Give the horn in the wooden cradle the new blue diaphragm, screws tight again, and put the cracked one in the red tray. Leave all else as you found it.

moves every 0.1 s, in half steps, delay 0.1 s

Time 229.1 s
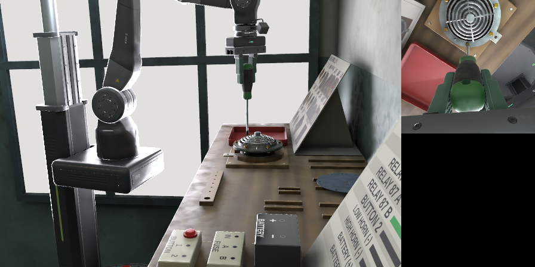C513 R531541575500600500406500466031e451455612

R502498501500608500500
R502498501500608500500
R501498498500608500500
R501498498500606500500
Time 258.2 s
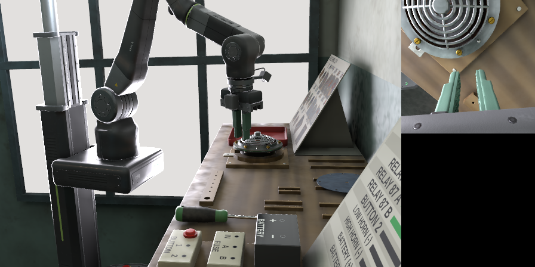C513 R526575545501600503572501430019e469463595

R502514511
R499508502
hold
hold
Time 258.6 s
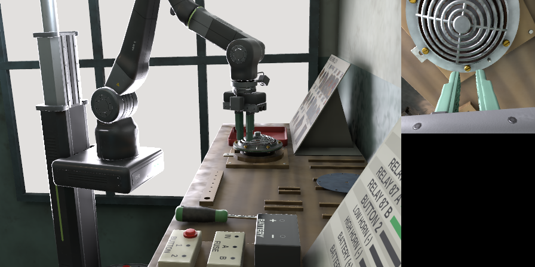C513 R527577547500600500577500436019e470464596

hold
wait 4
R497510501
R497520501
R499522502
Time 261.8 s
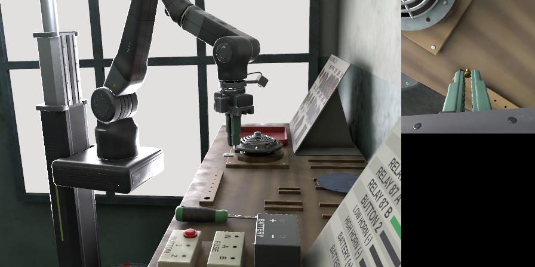C513 R515575523500600501541500409008e467467582

R443530392497560501500
R445532396497560501500
R454530412500550500500
R466526433500538500500
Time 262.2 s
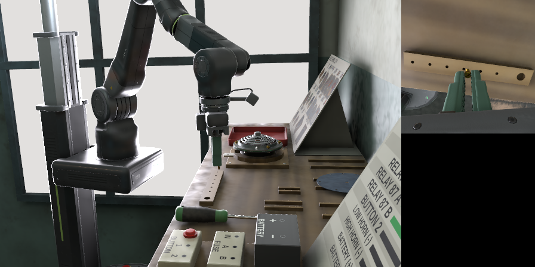C513 R503582499500600500497500400008e467475566

R483518464497520501500
R495510489
R501504503
hold
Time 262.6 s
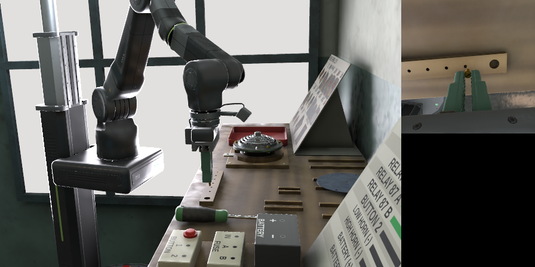C513 R500586491500600500484500401008e468477563

hold
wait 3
R501496503
hold
hold
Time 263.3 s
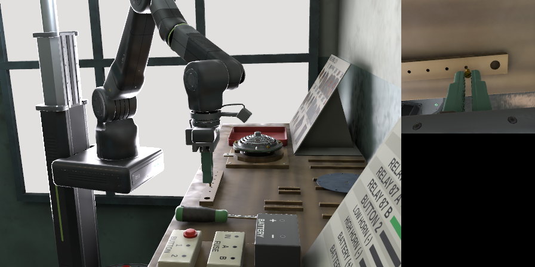C513 R500586492500600500484500401008e468477563

hold
R497504508
R495510511
R497510508
R499508504
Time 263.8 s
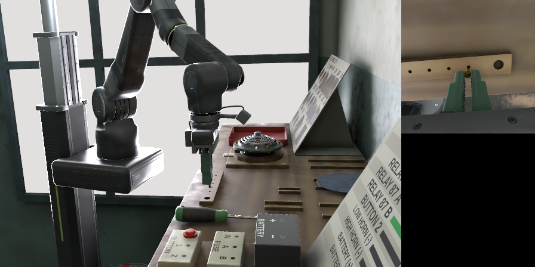C513 R500588493500600500484500401008e468477563

hold
R501502503
R499504502
R499504502
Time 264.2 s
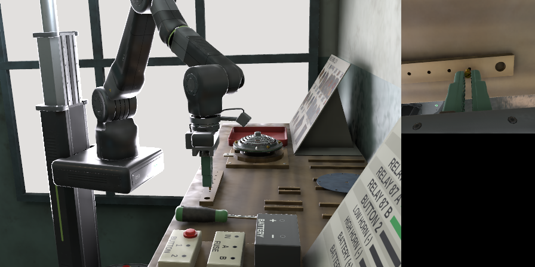C513 R500589493500600500484500401008e468478562

hold
R499502502
hold
hold
R499504502
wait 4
R499496502
R499488502
R501480503
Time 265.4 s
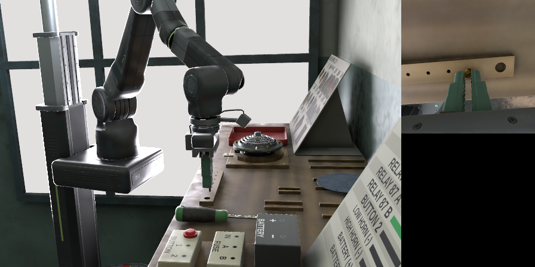C513 R500589493500600500484500401008e468478562

R503478502
R502484501
R499494502
hold
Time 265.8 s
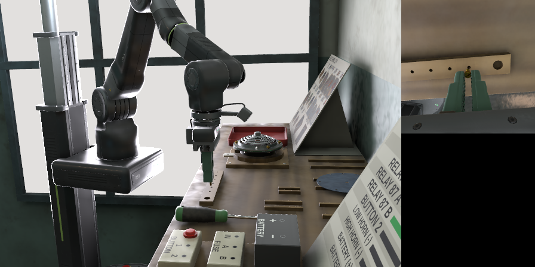C513 R501586493500600500484500401008e468477563

hold
R498504503502500508500
R498512503503500517500
R499512502501500513500
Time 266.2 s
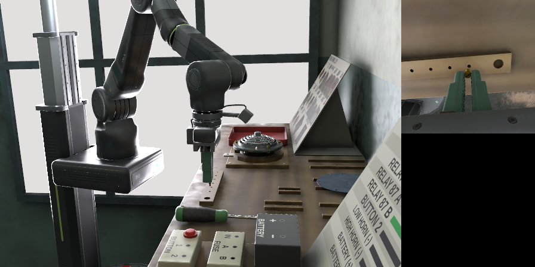C513 R500587493494600501484500401008e470479562

R498508503
R498504503500500500500
R499504502
hold
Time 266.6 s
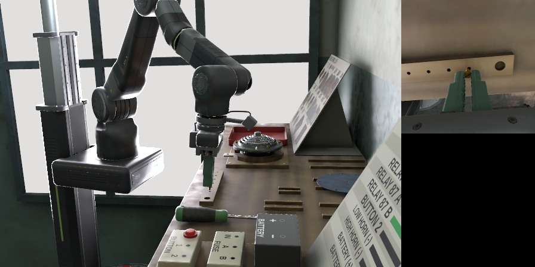C513 R500589493492600501484500401008e471480561

R498502503
R498502503
R501502503
R499504504
hold
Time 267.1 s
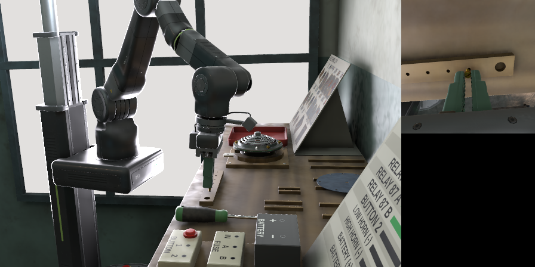C513 R500589493492600501484499401008e471480561

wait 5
R499498504
R499490504
R502480501
R503476499
R502484501
